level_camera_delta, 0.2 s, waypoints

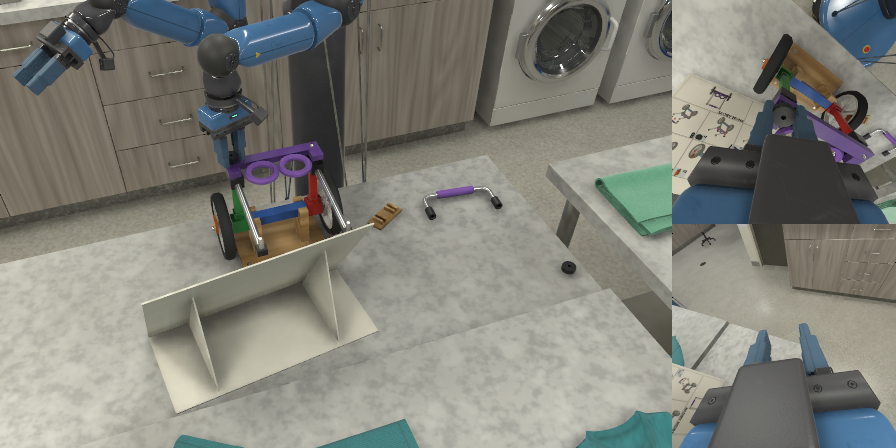R -579 647 1093, -61 43 -67, -74 0 67, 40. L -208 795 1056, -1 100 0, 73 0 68, 28. Base. Camera 1062, 0 68 73, 100 0 0

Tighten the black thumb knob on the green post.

R500500500 L500503501501500499490 B500500500
